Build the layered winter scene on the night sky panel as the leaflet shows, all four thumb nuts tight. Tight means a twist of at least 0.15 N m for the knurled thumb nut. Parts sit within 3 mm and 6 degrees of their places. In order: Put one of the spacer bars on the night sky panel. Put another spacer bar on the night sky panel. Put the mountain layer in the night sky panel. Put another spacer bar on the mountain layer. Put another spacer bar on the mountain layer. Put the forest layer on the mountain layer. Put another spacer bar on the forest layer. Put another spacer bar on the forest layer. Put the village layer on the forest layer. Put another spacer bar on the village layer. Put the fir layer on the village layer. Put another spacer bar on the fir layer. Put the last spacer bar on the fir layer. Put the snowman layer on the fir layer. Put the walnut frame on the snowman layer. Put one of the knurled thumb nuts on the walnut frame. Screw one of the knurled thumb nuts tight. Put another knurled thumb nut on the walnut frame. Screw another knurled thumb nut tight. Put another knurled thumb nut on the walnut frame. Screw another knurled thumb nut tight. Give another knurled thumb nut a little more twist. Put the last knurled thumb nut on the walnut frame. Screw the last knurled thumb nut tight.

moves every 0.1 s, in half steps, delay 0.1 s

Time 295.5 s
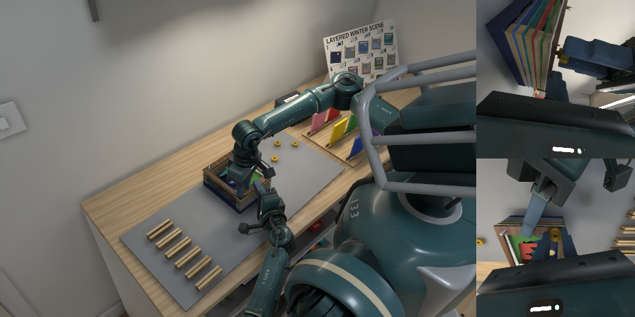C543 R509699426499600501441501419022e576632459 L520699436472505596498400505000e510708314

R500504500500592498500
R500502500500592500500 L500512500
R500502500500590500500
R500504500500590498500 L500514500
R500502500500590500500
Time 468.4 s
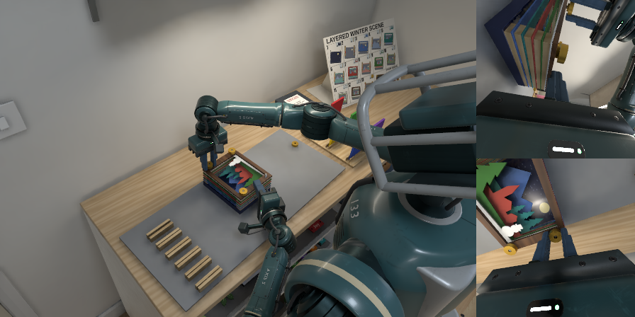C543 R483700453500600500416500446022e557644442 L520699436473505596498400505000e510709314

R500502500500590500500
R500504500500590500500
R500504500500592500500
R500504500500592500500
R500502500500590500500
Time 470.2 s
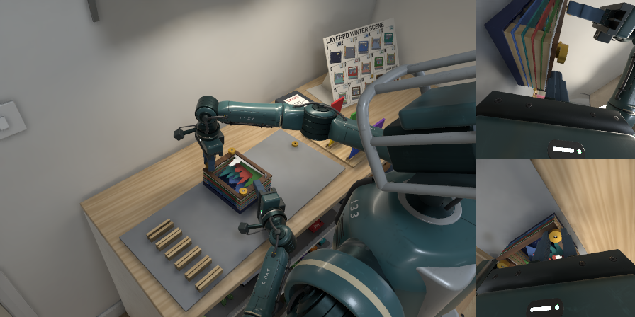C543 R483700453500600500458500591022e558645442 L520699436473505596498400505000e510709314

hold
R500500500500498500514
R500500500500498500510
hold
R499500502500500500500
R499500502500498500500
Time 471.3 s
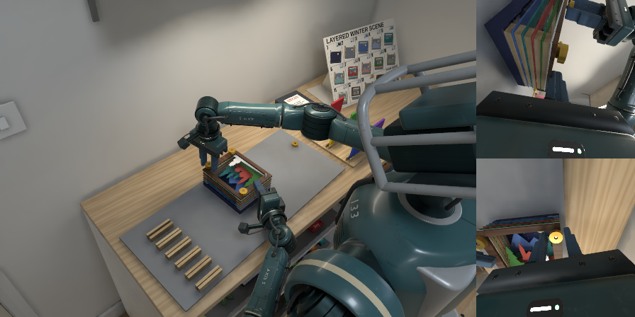C543 R483700453500600500415500553032e558645442 L520699436473505596498400505000e510709314

R499500502500396500500
R499500502500396500500
R500502500500394500500
R500502500500394500500
R498500500500396500500
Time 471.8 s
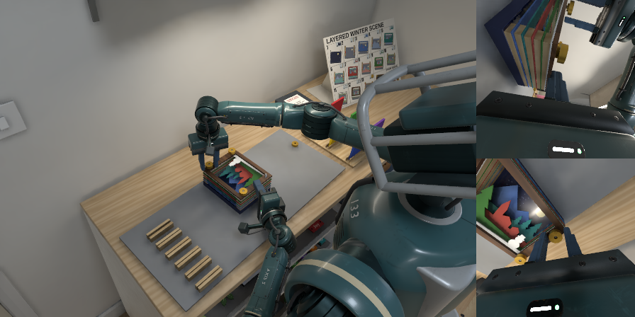C543 R483700453500600500410500456032e558644442 L520699436473505596498400505000e510709314

R498500500500396500500
R500502500500394500500
R500502500500396500500
R499500502500396500500
R499500502500396500500
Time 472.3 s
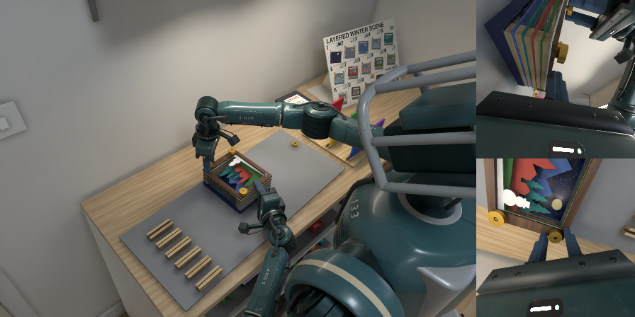C543 R483700452500600500488500401032e557644442 L520699436473505596498400505000e510709314

R500500500500394500500
R500500500500394500500
R498500500500396500500
R498500500500396500500
R500502500500394500500
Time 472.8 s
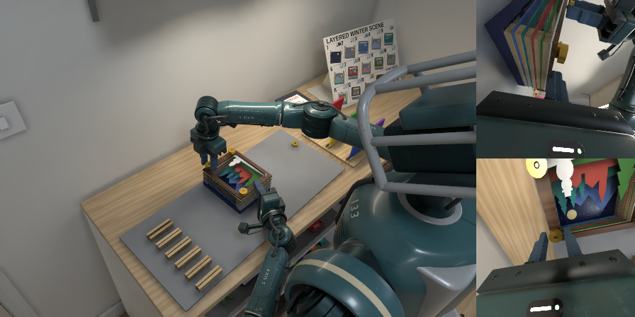C543 R483700452499600500578501437032e557643442 L520699436473505596498400505000e510709314

R500502502500396500500
R500500502500396498500
R500500502500396498500
R498502500500394500500
R498502500500396500500
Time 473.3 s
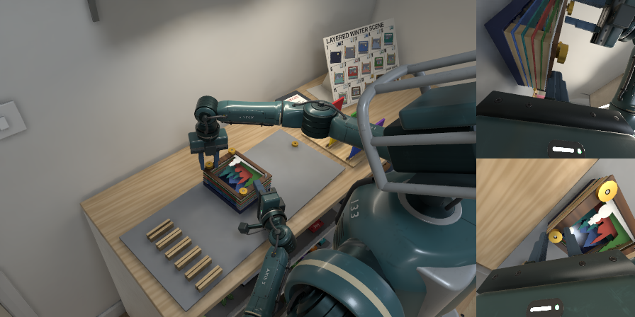C543 R483700452500600500595500532032e557643442 L520699436473505596498400505000e510709314

R500500500500398500500
R500500500500426500500
hold
R500502502500494498500
R500502500500500498490
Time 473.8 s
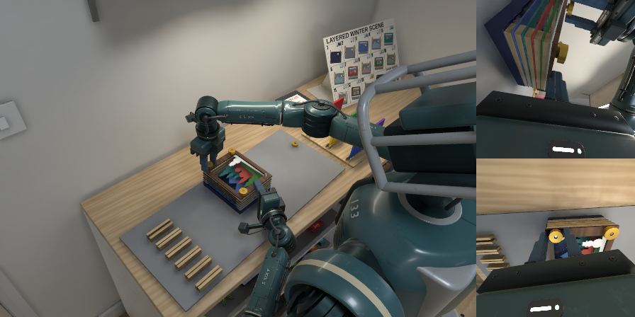C543 R483700453500600500557500582032e558642442 L520699436473505596498400505000e510709314

hold
hold
R498502500500500500496
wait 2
R498502500500544500500
R498502500500590502500
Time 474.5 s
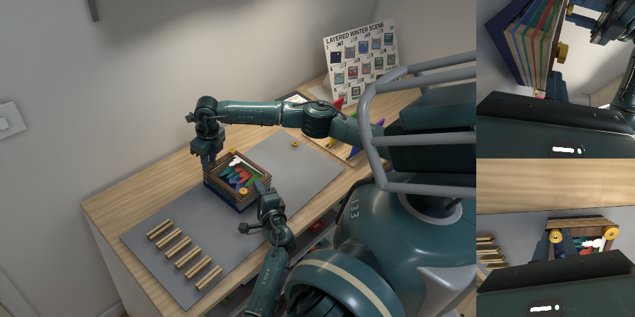C543 R484700453500600500557500582024e557642442 L520699436473505596498400505000e510709314

R498502500500604502500
R500502500498604500500
R500502500498604500500
R500502500500606500500
R498502500500606500500
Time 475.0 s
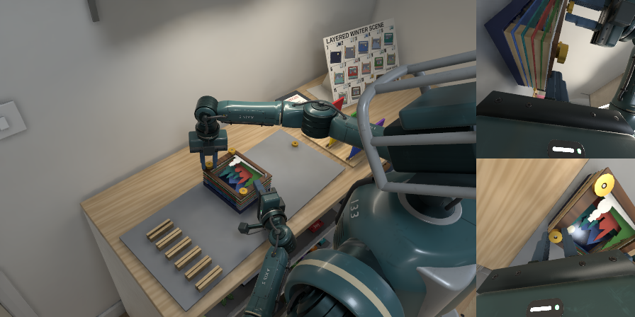C543 R483700452500600500600500503024e557643442 L520699436473505596498400505000e510709314

R498502500500604500500
R498502500500604500500
R500502500500606500500
R500502500500606500500
R500502500500606500500
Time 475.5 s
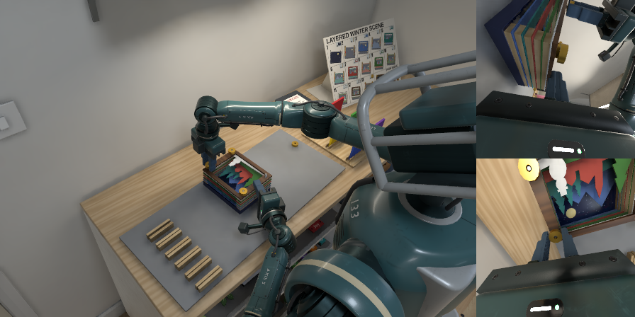C543 R483700452500600500556500417024e557643442 L520699436473505596498400505000e510709314

R500502500500604500500
R500502500500604500500
R500502500500606500500
R500502500500606500500e500510500
R500502500500604500500
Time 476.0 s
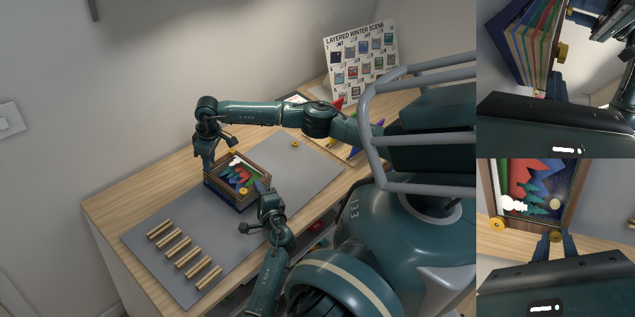C543 R483700453500600500459500409024e557643442 L520699436473505596498400505000e510709314

R500502500500606500500
R500502500500606500500
R500502500500606500500
R500502500500604500500
R500502500498606500500
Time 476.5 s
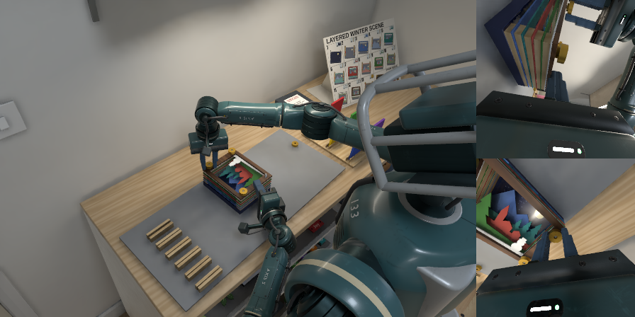C543 R483700453500600501401500486024e558644442 L520699436473505596498400505000e510709314

R500502500498604500500
R500502500500606500500
R500502500500606500500
R500500500500598500500
R500500500500560500500
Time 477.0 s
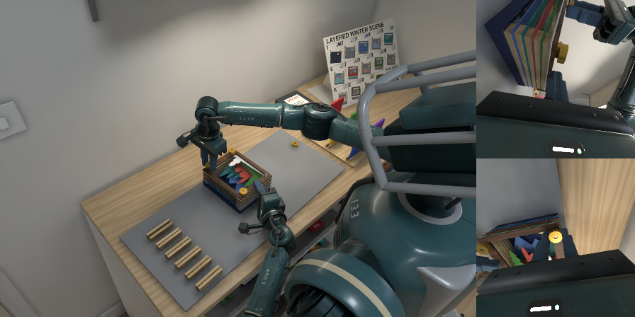C543 R483700453500600500435500576024e558645442 L520699436473505596498400505000e510709314

R500500500500522500500
hold
hold
R498500500500498500514
R498500500500498500508
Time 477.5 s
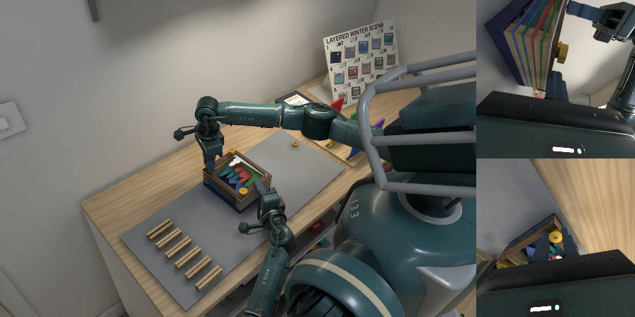C543 R483700453500600500458500591024e558645442 L520699436473505596498400505000e510709314

hold
R500500502
R500500502500492500500
R500502502500456500500
R499502502500416500500
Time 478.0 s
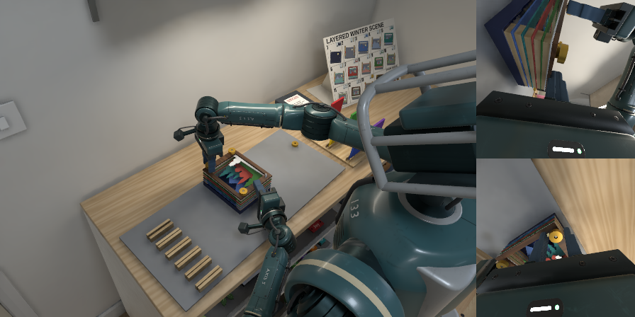C543 R483700453500600500455500590032e558645442 L520699436473505596498400505000e510709314

R499500502500398498500
R500500500500394498500
R500502500500394500500
R500502500500394500500
R498500500500396500500
